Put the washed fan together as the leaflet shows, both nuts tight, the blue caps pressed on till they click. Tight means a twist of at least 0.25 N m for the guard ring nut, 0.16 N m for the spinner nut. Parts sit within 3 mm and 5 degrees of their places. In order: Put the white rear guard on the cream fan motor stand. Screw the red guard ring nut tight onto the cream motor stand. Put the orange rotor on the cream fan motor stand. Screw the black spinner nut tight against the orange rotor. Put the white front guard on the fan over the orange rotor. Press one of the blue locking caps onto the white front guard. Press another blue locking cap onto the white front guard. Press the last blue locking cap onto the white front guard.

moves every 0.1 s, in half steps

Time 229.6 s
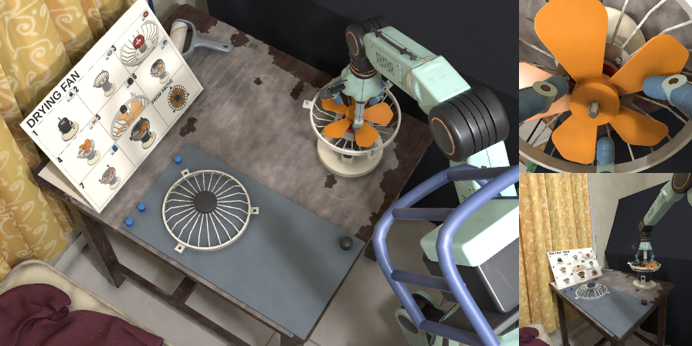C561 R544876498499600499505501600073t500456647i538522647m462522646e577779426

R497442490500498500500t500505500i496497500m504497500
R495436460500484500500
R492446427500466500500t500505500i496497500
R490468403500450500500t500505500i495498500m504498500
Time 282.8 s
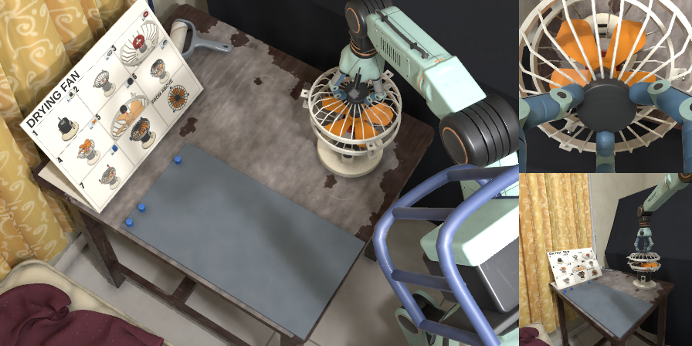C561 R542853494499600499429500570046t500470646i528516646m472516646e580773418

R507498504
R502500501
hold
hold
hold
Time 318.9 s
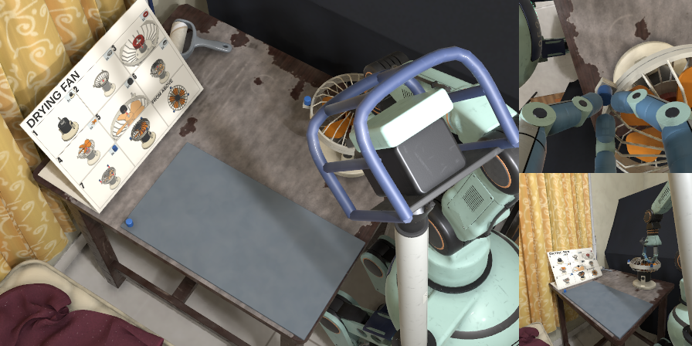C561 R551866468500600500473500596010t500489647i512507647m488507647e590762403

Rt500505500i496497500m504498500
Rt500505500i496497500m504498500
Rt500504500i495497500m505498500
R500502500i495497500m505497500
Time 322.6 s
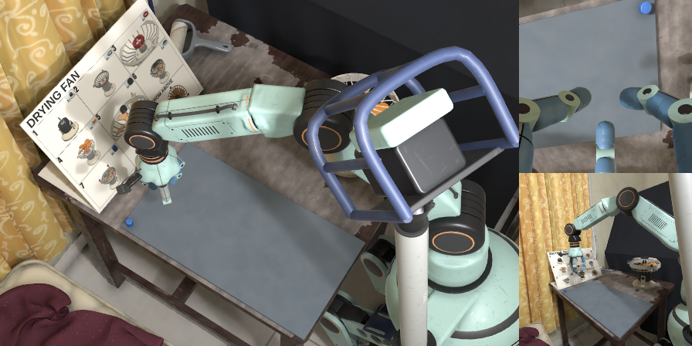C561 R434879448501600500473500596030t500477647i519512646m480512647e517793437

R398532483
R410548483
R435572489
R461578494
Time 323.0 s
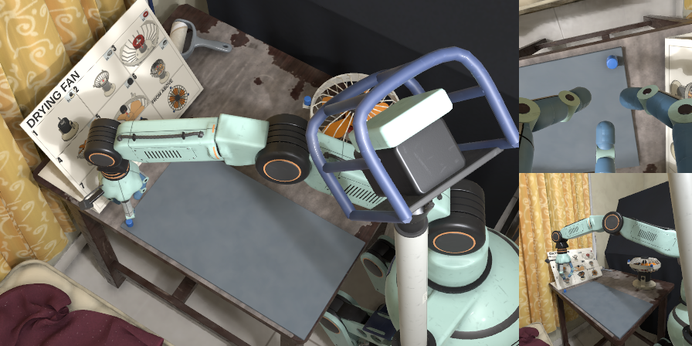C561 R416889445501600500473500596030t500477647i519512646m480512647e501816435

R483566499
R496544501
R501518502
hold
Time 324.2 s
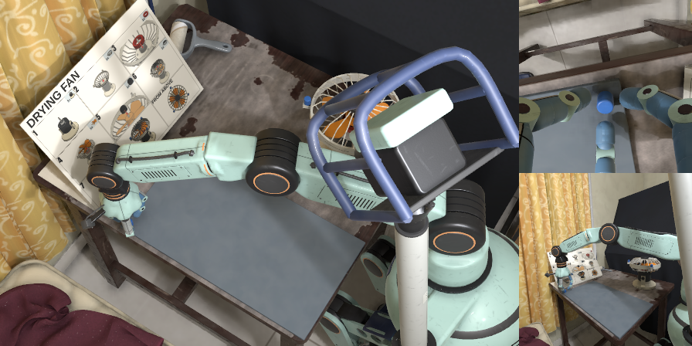C561 R413909444500600500473500596030t500477647i519512646m480512647e497826435

R500510500
R500508500
R500504500
R500502500
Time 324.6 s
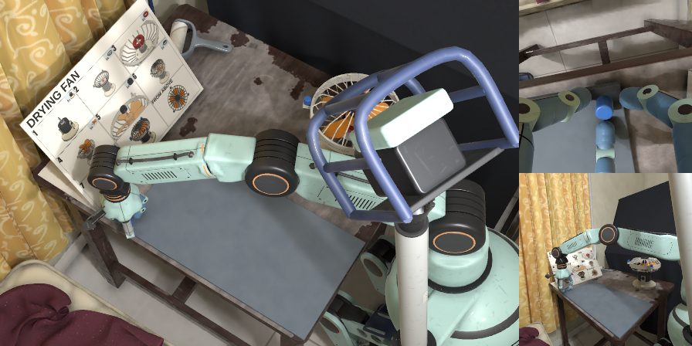C561 R413911444500600500473500596030t500477647i519512646m480512647e497827435

hold
hold
R502498499
Rt500505500i497498500m504497500
R502498499
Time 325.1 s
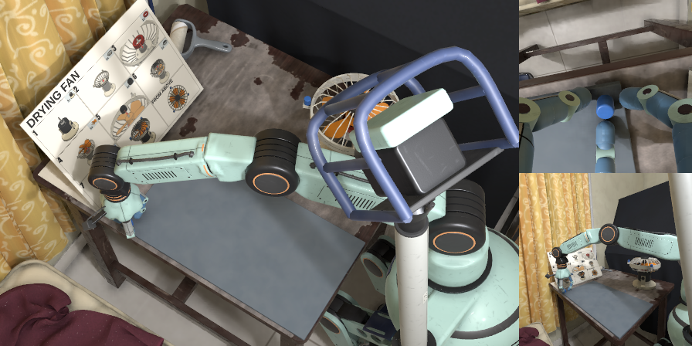C561 R413911444500600500473500596029t500478647i519511646m480511647e497827435

Rt500505500i497498500m505497500
Rt500505500i496498500m505498500
Rt500505500i497498500m505498500
Rt500505500i496498500m505497500
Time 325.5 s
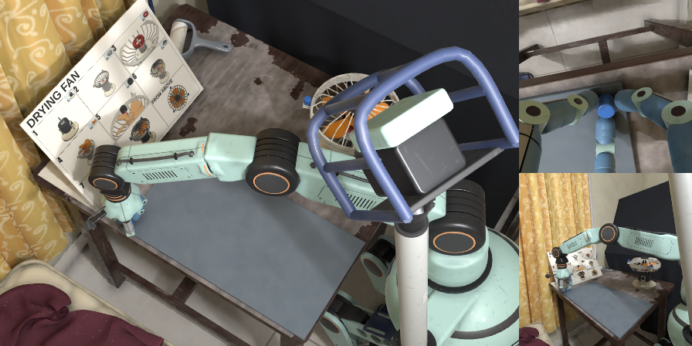C561 R413911444500600500473500596016t500485647i515509646m486508647e497826435

Rt500505500i496498500m505497500
Rt500501500i500499500m501499499
Rt500504497i495497497m506496496
Rt500508495i490494494m511493493
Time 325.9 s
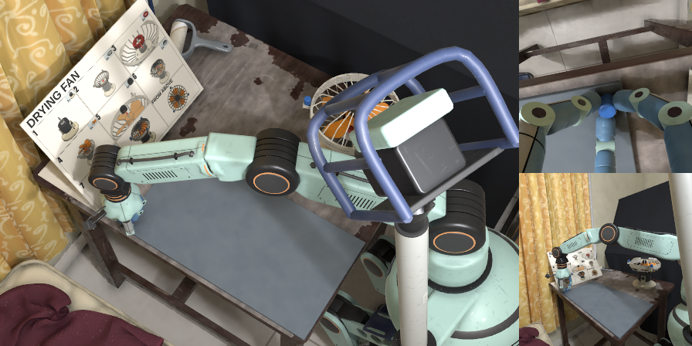C561 R413911444500600500473500596013t500487647i514508647m488507647e497826435

Rt500511494i486492492m514492491
Rm514493492
hold
Rm513494493
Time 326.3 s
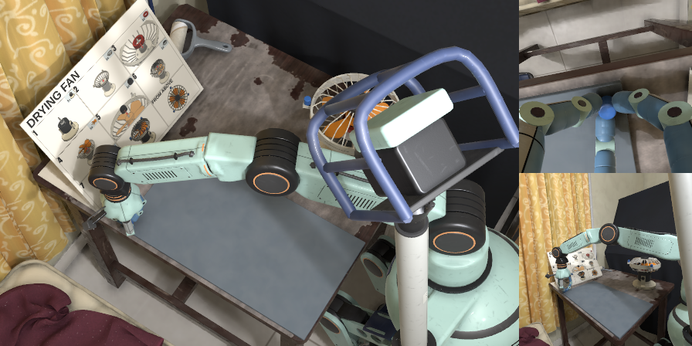C561 R413911444500600500473500596011t500488646i513508646m489506646e497826435

hold
R500494500
R500470500
R502440501
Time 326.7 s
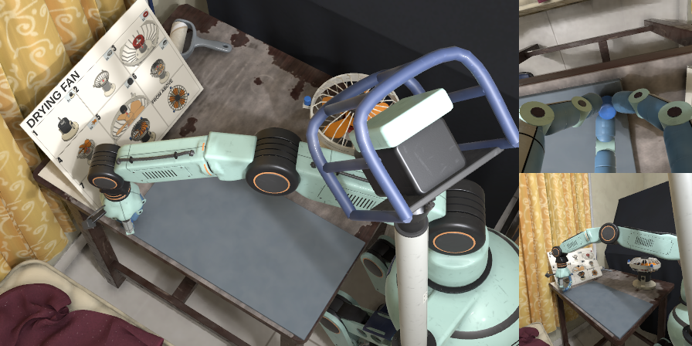C561 R413908444500600500473500596011t500488646i513508646m489506646e498825435

R515416508
R532404518
R556416528
R574436535
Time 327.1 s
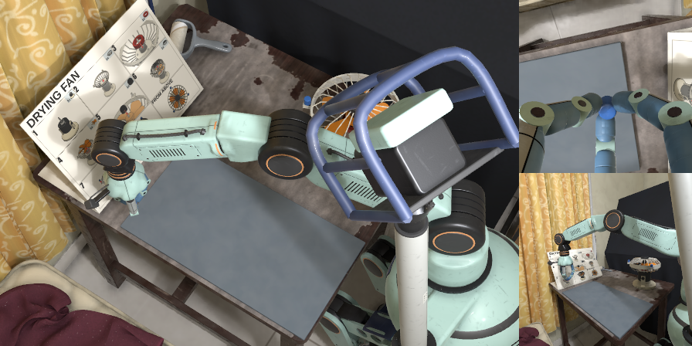C561 R420889448499600500473500596011t500488646i513508646m489506646e505809437

R585452538
R590460541
R591464543
R591466545
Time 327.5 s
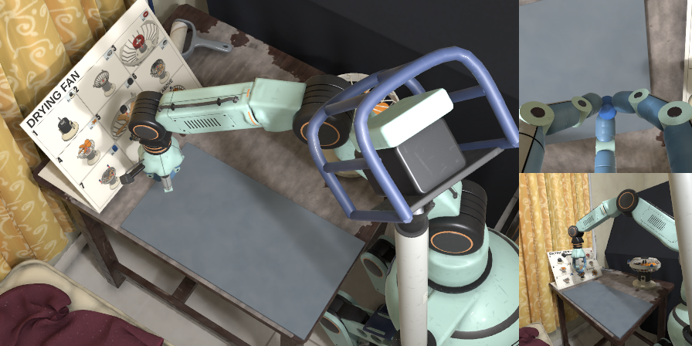C561 R440880457499600500473500596011t500488646i513508646m489506646e521789441

R593466543
R593464543
R592464541
R594464540
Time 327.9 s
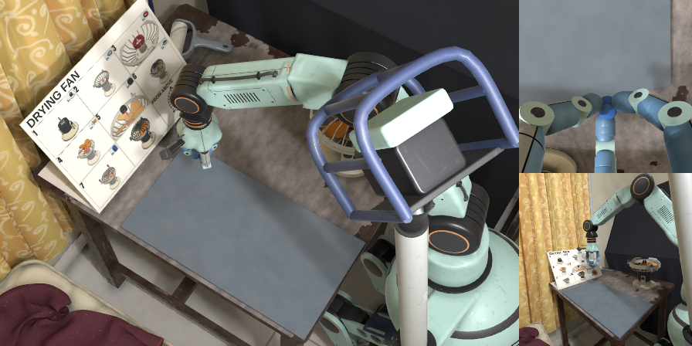C561 R461872467499600500473500596011t500488646i513508646m489506646e538777442

R592464541
R593464543
R593464545
R596464546i487492492m512494494
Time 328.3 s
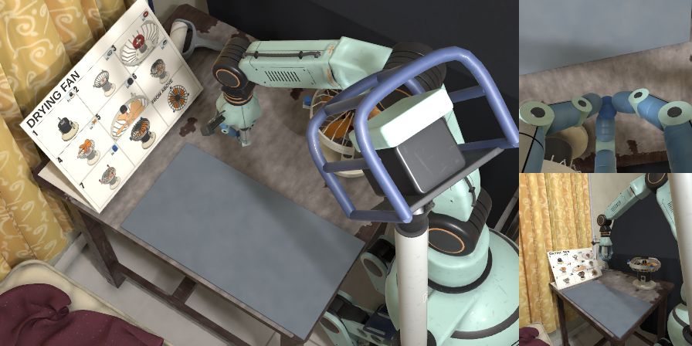C561 R481864476499600500473500596011t500488646i513508646m489506646e554768440

R594468546
R594472546
R595476544
R595478544
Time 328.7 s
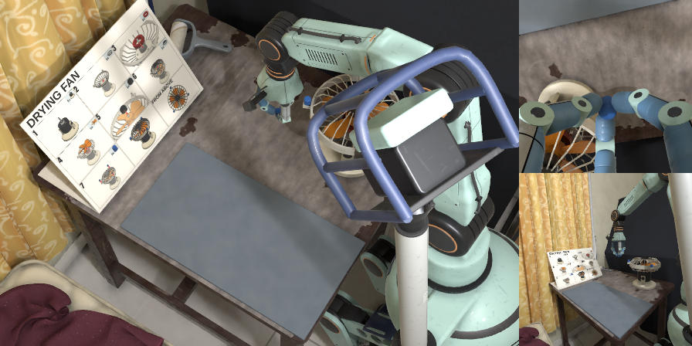C561 R503858486499600500473500596011t500488646i513508646m489506646e567764436

R598484545
R596492546
R596496548
R599496549
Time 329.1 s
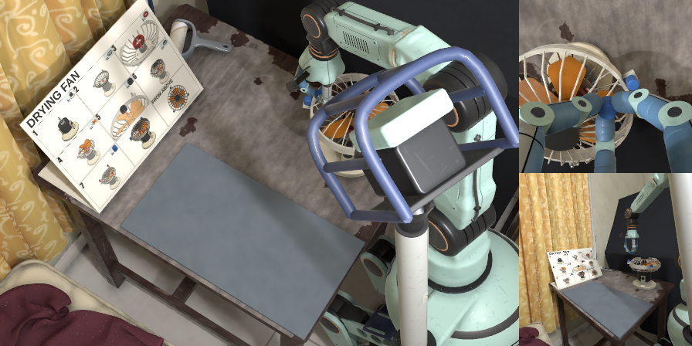C561 R524855496499600500473500596011t500488646i513507646m489506646e573762430

R597500550
R597502552m513495493
R597500552
R597500550
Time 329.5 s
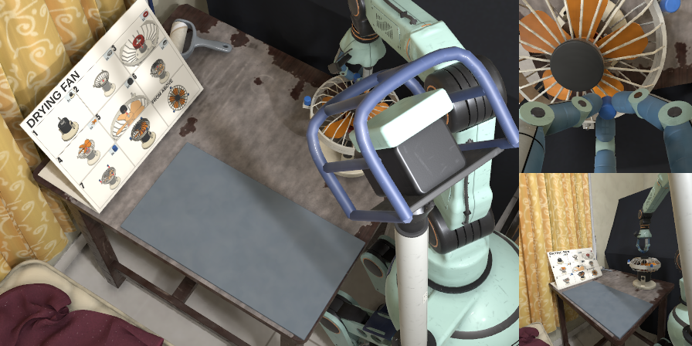C561 R546855507499600499473500596011t500488646i513507646m489506646e572762430

R591510543
R581520538
R553530525
R525536514
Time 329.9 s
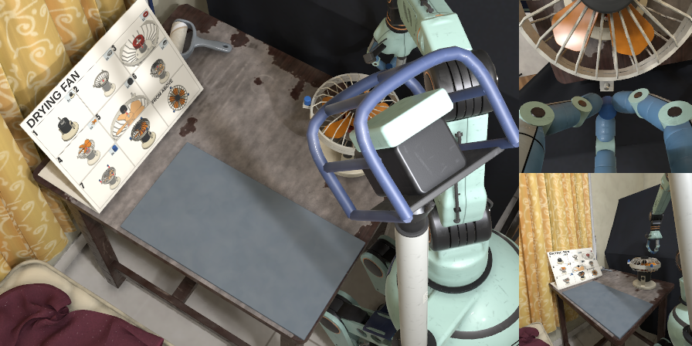C561 R562859514499600499473500596011t500488646i513507646m489506646e571763435

R506528507t500508497i489493494m511496495
R501516502t500506497i491494495m509498496
hold
hold
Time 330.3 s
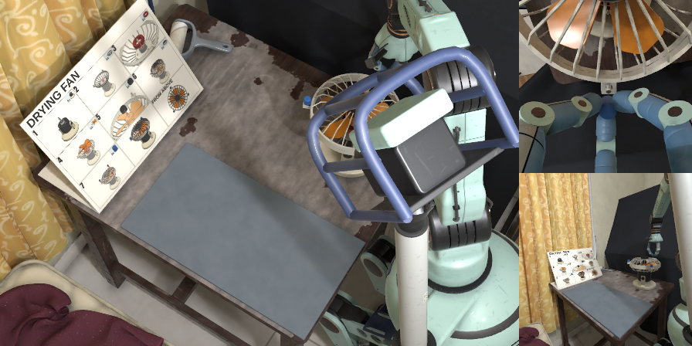C561 R563863515500600500473500596011t500488646i514507646m489507646e571763437

hold
R501510502
R501518502
R500516500
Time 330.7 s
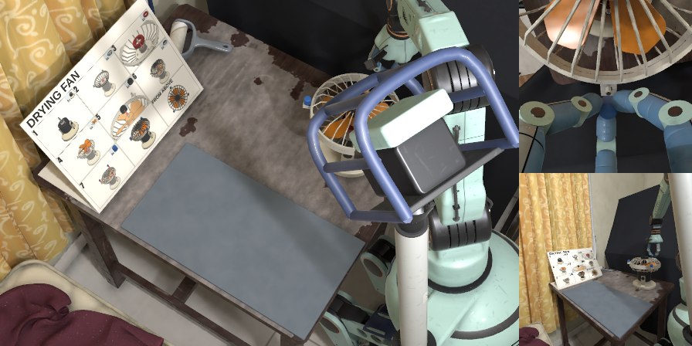C561 R563865515500600500473500596011t500488646i514507646m489507646e571763438

R499512498
R500508500i489495495m508496496
R500504500
R500502500
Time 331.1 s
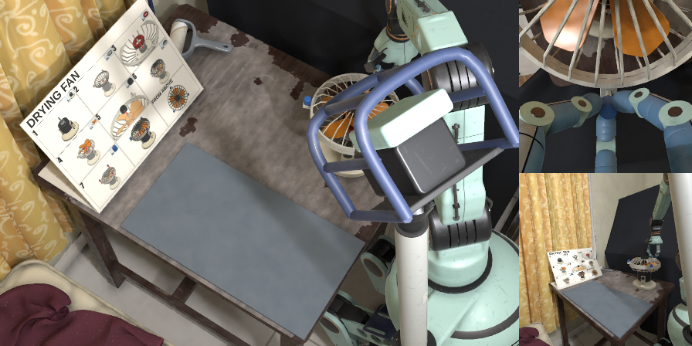C561 R563867515500600500473500596011t500488646i514508646m489507646e571764439

hold
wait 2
R500502500
R498504501
R498508501
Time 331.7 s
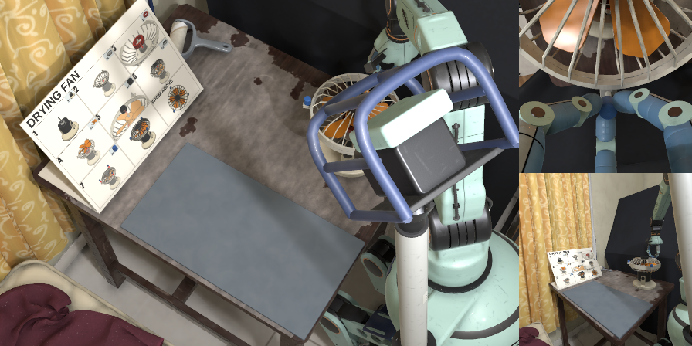C561 R563868515500600500473500596011t500488646i513508646m489507646e571764439

R500508500
R500506500
R500506500
R498506501
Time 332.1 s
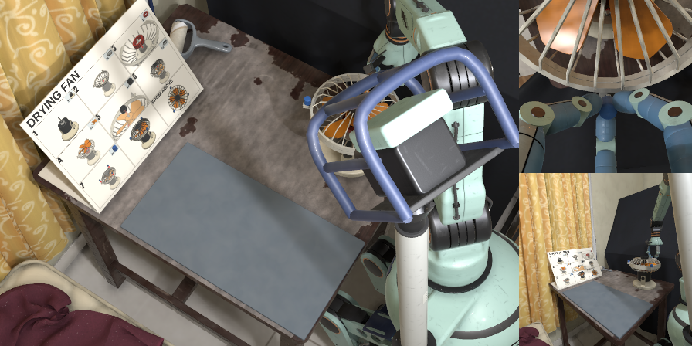C561 R563869515500600500473500596011t500488646i513508646m489507646e571764440

R499506502
R500506500
R500506500t501506498i489494494
R500504500
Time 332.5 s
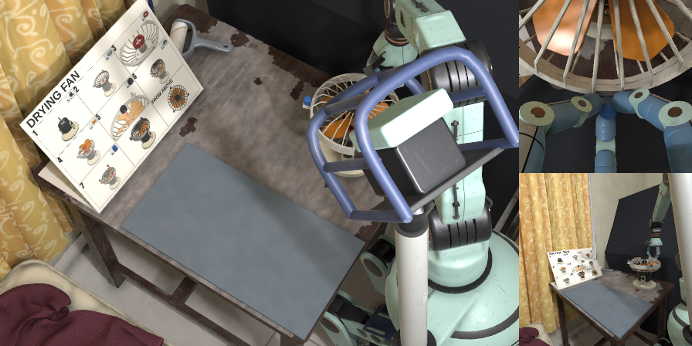C561 R563871515500600500473500596011t500488646i513508646m489507646e570764440

hold
Rt500506497i493496497m509495495
hold
Rt500505497i494496497m507496496
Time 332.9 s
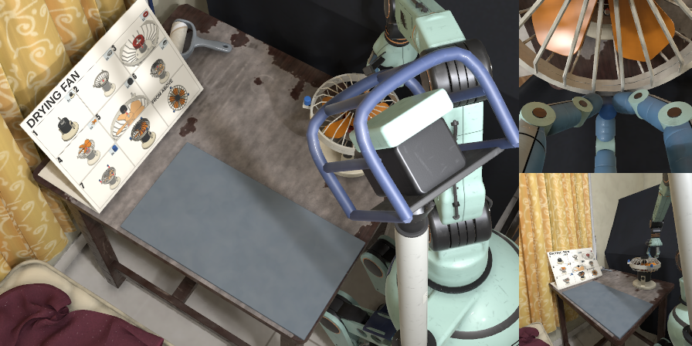C561 R563871515500600500473500596010t500488646i513508646m489506646e570764441

Rt500502499i497498499m503499499
Rt500499500i501500499m499501500
Rt500496501i503501500m496502501
Rt500495500i504502499m495503500
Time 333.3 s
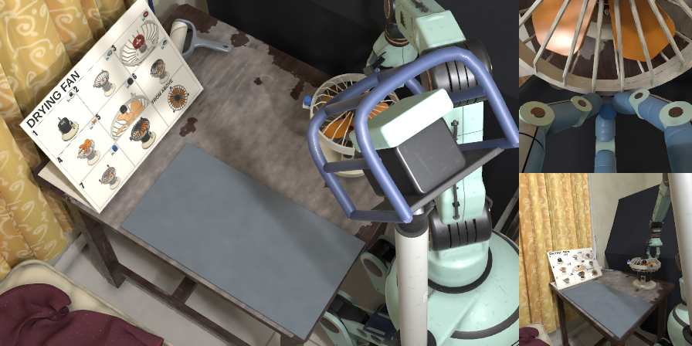C561 R563871515500600500473500596012t500488646i513508645m488507646e570764441

Rt500489500i508504500m492505500
Rt500488500i507504501m493504500
Rt500489501i504502501
Rt500496501i501500501
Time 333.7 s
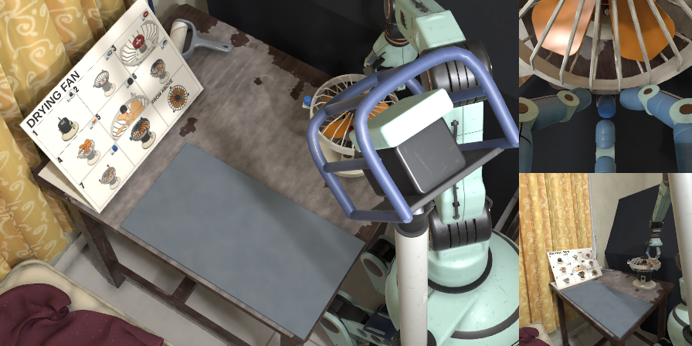C561 R563871515500600500473500596030t500476646i520512646m481511646e570764441

Rm501500500
R498498501t500505499i495497498m506496498
R499492502t500510497i489493495m512493495
R499484502t500501501i501500501m498501501
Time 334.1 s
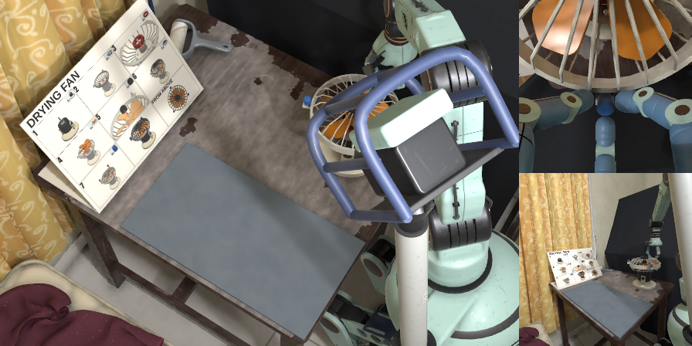C561 R563870515500600500473500596017t500481645i514508643m488507644e570764440

R498478501t500497501
R498480501i507504503
R500486500
R500492500
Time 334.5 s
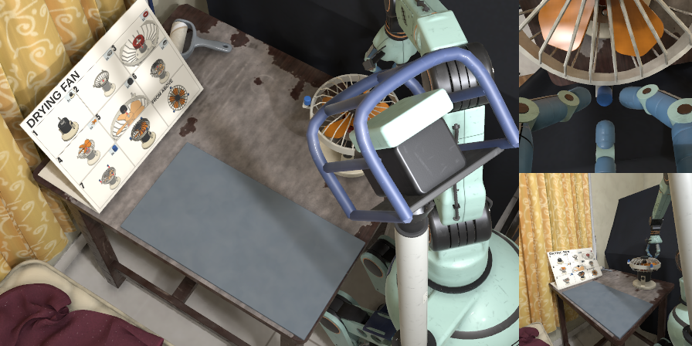C561 R562866515500600500473500596030t500477646i520511647m480511647e571764438

hold
hold
Rt500504500i496498500m505497500
hold
Rt500504501i495498500m505497500
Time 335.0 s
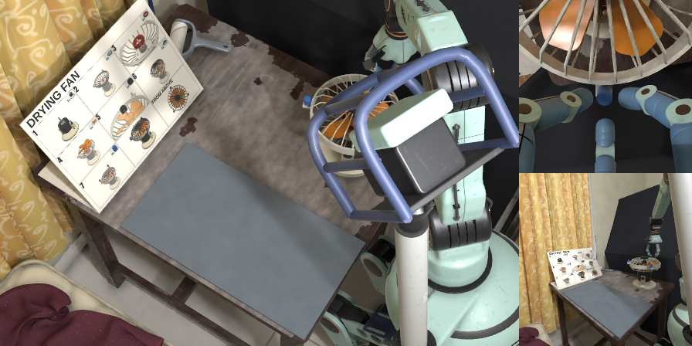C561 R562866515500600500473500596025t500480646i518510647m483510647e571764438

Rt500504501i495497500m505497500
Rt500505500i496497500m505497500
Rt500506500i495497500m505497500
Rt500506500i495497500m506497500
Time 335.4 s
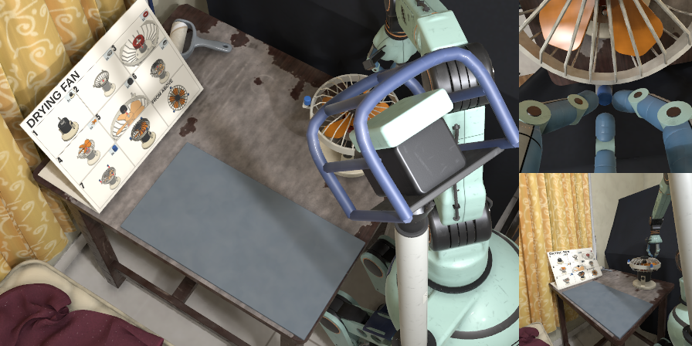C561 R562866515500600500473500596013t500485647i513507647m489506647e571764438

Rt500505500i495497500m506497500
Rt500506500i495497500m506497500
Rt500506499i495497499m505497499
Rt500506499i495497499
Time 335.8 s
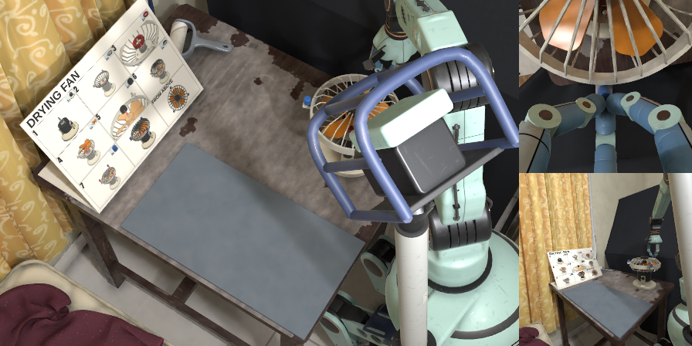C561 R562866515500600500473500596001t500491647i508504647m494504648e571764438

R500506500t500508496i490495494m511493493
R500512500t500517490i479488485m522487484
R500514500t500525482i469482472m532481470
R500512500t500527480i467481469m534480466
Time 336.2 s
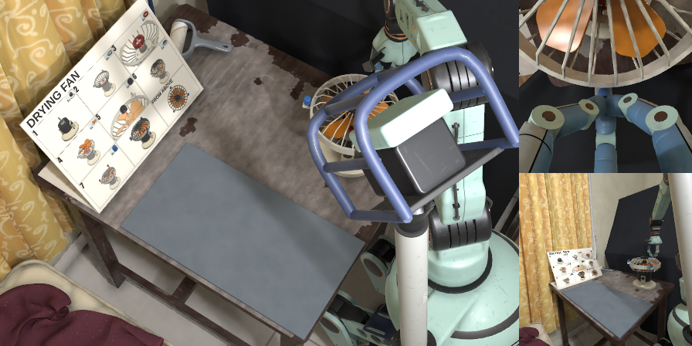C561 R562868515500600500473500596000t500494646i506503646m495503647e571764439

R500512500m534480467
R500514500
Rt500526481
hold
hold
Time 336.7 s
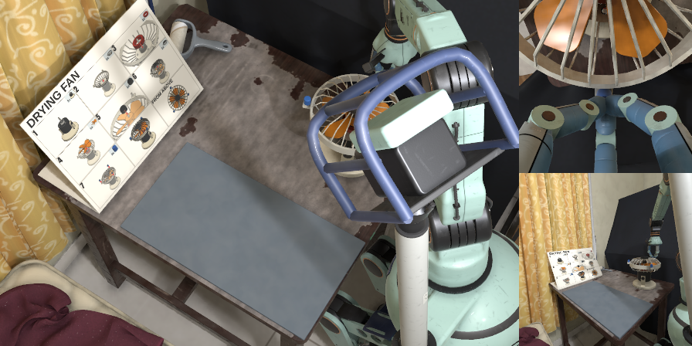C561 R562868515500600500473500596000t500494646i506503646m496503646e571764440

R500484500t500521486i473485476m528483475
R500454500t500495498i497499494m503498494
R503424495t500469502i526516502m470516501
R506406486t500456501i539524501m464521501
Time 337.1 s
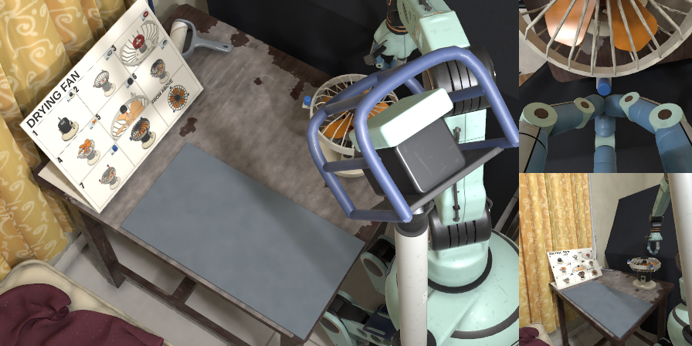C561 R562859515500600500473500596007t500486646i509504644m492504645e571763435

R513410473i537522502m464521502
R518422466t500479499m478513499
R518444466i509505499
R515464473
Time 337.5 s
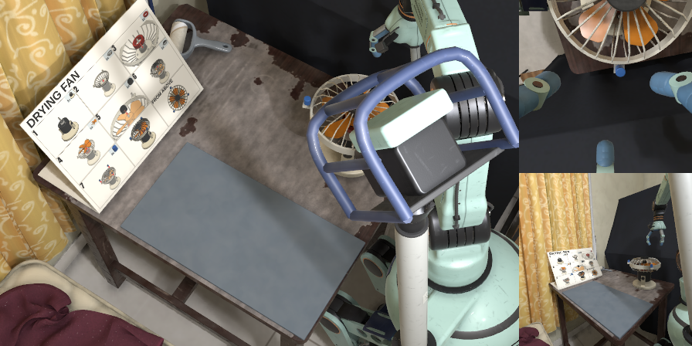C561 R566842508500600501473499596087t500448647i545526647m456525647e572761423

R508482485
hold
hold
R500500500
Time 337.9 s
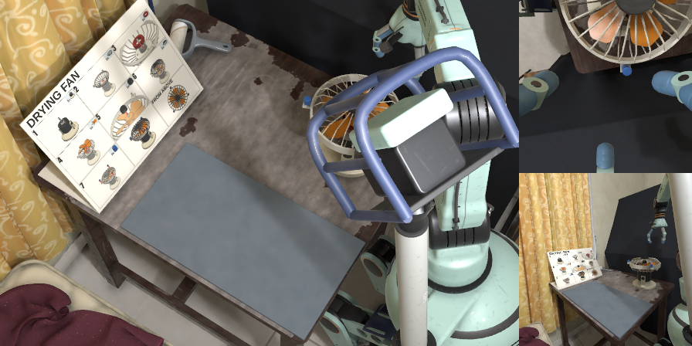C561 R567840507500600500473500596090t500447647i546526647m454526647e573761421

hold
hold
hold
hold
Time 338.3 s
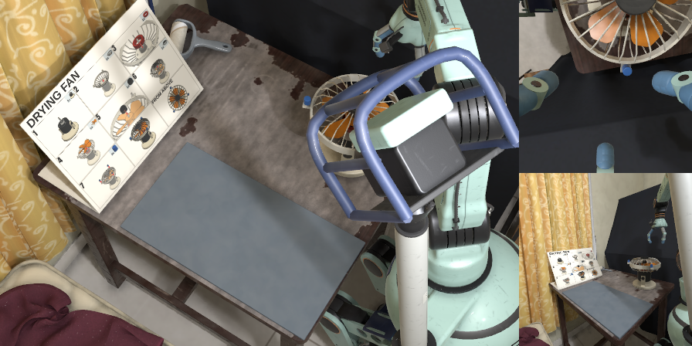C561 R567840506500600500473500596090t500447647i546526647m454526647e573761421

hold
hold
hold
hold
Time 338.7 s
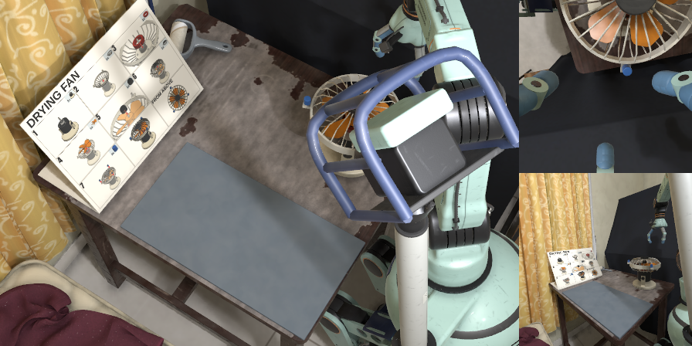C561 R567840506500600500473500596090t500447647i546526647m454526647e573761421

done
